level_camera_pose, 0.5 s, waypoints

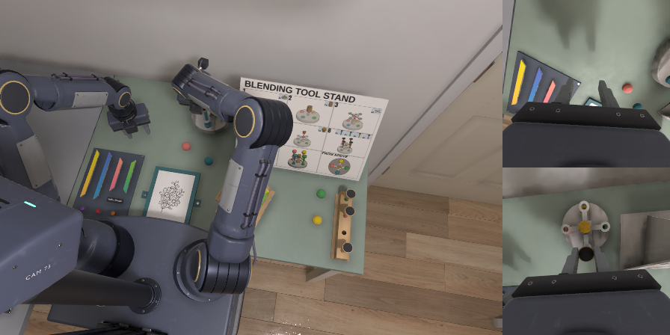R -145 965 589, 5 97 26, 99 0 -17, 28. L -358 1011 523, 0 100 0, 96 0 28, 48. Base. Camera 1105, 0 93 37, 100 0 0
R464741397505597526599500483028 L410753381500600500596500528048 B500500500

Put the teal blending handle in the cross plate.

R464744397505597525598500483024 L411753381500600500596500526048 B501500500
